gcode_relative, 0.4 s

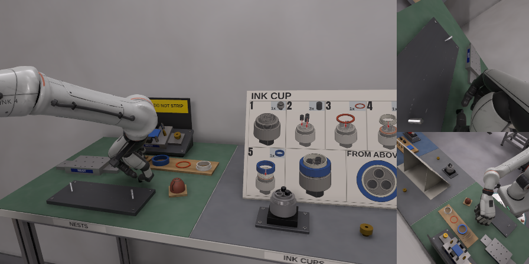R 569 182 893, 43 0 -90, -3 100 -1, 5, tips 25 47 155, 26 86 157, 9 61 105, -14 57 94, -30 56 84. Camera -6 -560 1350, 72 62 -33, 64 -77 -6

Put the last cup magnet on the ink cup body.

G91 G1 X0.4 Y-0.2 Z-1.2 A0.0 B0.0 C0.0 S0.0
M100 (thumb) 0.1 5.2 -0.4
M100 (index) 1.0 -7.2 -0.2
